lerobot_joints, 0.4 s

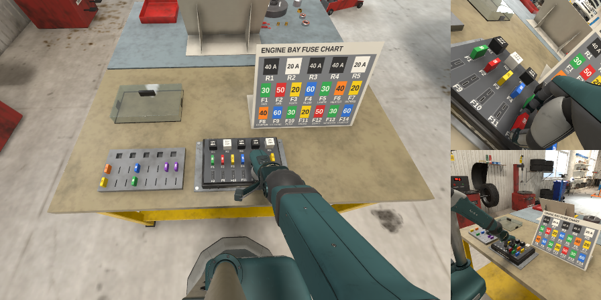R joints -90 3 133 7 -2, 44 444 66, 2 1 -100, -3 100 1, 13, tips 16 28 124, 15 65 125, 6 45 62. Torso joints 480. Base. Head 88 62. Camera -58 236 613, 2 47 -88, 100 -4 0
{"j1.pos": -90.3, "j2.pos": 3.0, "j3.pos": 132.6, "j4.pos": 7.0, "j5.pos": -2.2, "grip.pos": 13, "thumb_x.pos": 15.7, "thumb_y.pos": 27.5, "thumb_z.pos": 124.1, "index_x.pos": 14.9, "index_y.pos": 65.4, "index_z.pos": 124.8, "middle_x.pos": 6.3, "middle_y.pos": 44.7, "middle_z.pos": 62.4, "t1.pos": 480.2, "forward.pos": 0.0, "left.pos": 0.0, "turn_left.pos": 0.0, "pan.pos": 88.0, "tilt.pos": 62.0}

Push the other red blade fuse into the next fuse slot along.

{"j1.pos": -90.3, "j2.pos": 2.8, "j3.pos": 133.0, "j4.pos": 7.1, "j5.pos": -2.1, "grip.pos": 0, "thumb_x.pos": 15.7, "thumb_y.pos": 26.5, "thumb_z.pos": 124.0, "index_x.pos": 14.9, "index_y.pos": 64.4, "index_z.pos": 124.8, "middle_x.pos": 6.3, "middle_y.pos": 44.8, "middle_z.pos": 62.4, "t1.pos": 479.6, "forward.pos": 0.2, "left.pos": 0.0, "turn_left.pos": 0.0, "pan.pos": 88.0, "tilt.pos": 62.0}
